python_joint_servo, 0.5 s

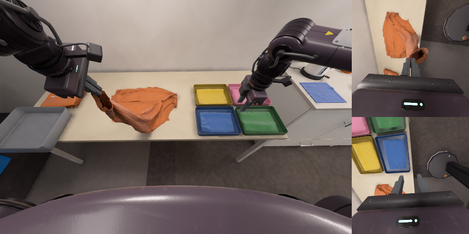R joints 124 55 -124 105 -77 13 48, 491 -303 413, 9 0 -100, -100 0 -9, 36. L joints 159 60 -120 132 -84 25 68, 408 224 581, 37 0 -93, -93 0 -37, 3. Torso joints 940. Base. Head 0 55. Camera 129 -14 841, 57 1 -82, 0 -100 -1
right.servo_j([2.166, 0.953, -2.159, 1.841, -1.343, 0.223, 0.830])
right.gripper.move(0.036)
left.servo_j([2.783, 1.046, -2.101, 2.307, -1.460, 0.428, 1.180])
left.gripper.move(0.003)
torso.move(0.940)
base.move(0.000, 0.000, 0.000)
head.move(0.000, 0.961)

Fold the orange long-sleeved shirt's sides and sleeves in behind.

right.servo_j([2.177, 0.953, -2.161, 1.843, -1.348, 0.229, 0.829])
left.servo_j([2.789, 1.043, -2.095, 2.303, -1.466, 0.438, 1.178])
left.gripper.move(0.006)
torso.move(0.912)
